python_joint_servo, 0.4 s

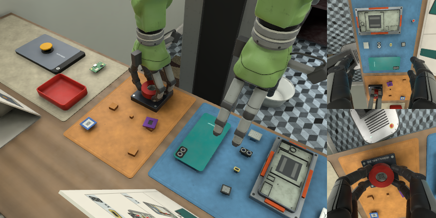R joints -24 -23 28 109 114 155 71, 336 -86 32, 0 0 -100, 41 91 0, 39, tips 19 -28 146, 18 28 146, -18 28 146, -18 -28 146. L joints -8 -33 85 65 108 161 -79, 428 151 144, 0 0 -100, 97 -26 0, 126, tips 18 74 147, 18 -74 147, -18 -74 147, -18 74 147. Torso joints 720. Camera 791 128 497, -63 -25 -74, -38 93 1
right.servo_j([-0.411, -0.396, 0.497, 1.911, 1.990, 2.705, 1.246])
right.gripper.move(0.039)
right.move_thumb(0.019, -0.028, 0.146)
right.move_index(0.018, 0.028, 0.146)
right.move_middle(-0.018, 0.028, 0.146)
right.move_ring(-0.018, -0.028, 0.146)
left.servo_j([-0.133, -0.571, 1.477, 1.141, 1.890, 2.815, -1.378])
left.gripper.move(0.126)
left.move_thumb(0.018, 0.074, 0.147)
left.move_index(0.018, -0.074, 0.147)
left.move_middle(-0.018, -0.074, 0.147)
left.move_ring(-0.018, 0.074, 0.147)
torso.move(0.720)

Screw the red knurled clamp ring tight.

right.servo_j([-0.409, -0.369, 0.447, 1.941, 1.984, 2.714, 1.416])
right.gripper.move(0.024)
right.move_thumb(0.019, -0.018, 0.143)
right.move_index(0.020, 0.013, 0.142)
right.move_middle(-0.017, 0.013, 0.142)
right.move_ring(-0.016, -0.012, 0.142)
left.servo_j([-0.133, -0.569, 1.477, 1.139, 1.890, 2.815, -1.378])
